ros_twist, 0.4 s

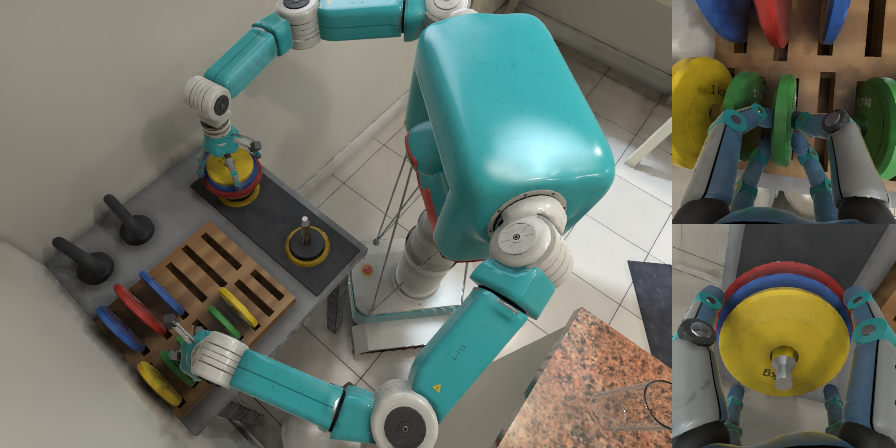R 556 -117 860, 0 0 -100, 95 30 0, 126, tips 0 -70 124, 70 0 124, 0 70 124, -70 0 123. L 630 312 820, 45 -26 -86, -6 -96 26, 18, tips 0 14 122, 16 0 122, 0 -17 122, -16 0 123. Base. Camera 382 499 1670, -7 -47 -88, -99 11 2

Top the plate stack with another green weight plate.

right_twist: {linear: {x: -0.001, y: 0.003, z: 0.093}, angular: {x: 0.00, y: 0.00, z: 0.00}}
right_gripper: {position: 0.126}
right_thumb: {thumb_x: 0.000, thumb_y: 0.000, thumb_z: 0.000}
right_index: {index_x: 0.000, index_y: 0.000, index_z: 0.000}
right_middle: {middle_x: 0.000, middle_y: 0.000, middle_z: 0.000}
right_ring: {ring_x: 0.000, ring_y: 0.000, ring_z: 0.000}
left_twist: {linear: {x: -0.001, y: 0.000, z: 0.043}, angular: {x: 0.00, y: 0.00, z: 0.00}}
left_gripper: {position: 0.003}
left_thumb: {thumb_x: 0.000, thumb_y: 0.000, thumb_z: 0.000}
left_index: {index_x: 0.000, index_y: 0.000, index_z: 0.000}
left_middle: {middle_x: 0.000, middle_y: 0.000, middle_z: 0.000}
left_ring: {ring_x: 0.000, ring_y: 0.000, ring_z: 0.000}
cmd_vel: {linear: {x: 0.000, y: 0.000}, angular: {z: 0.000}}
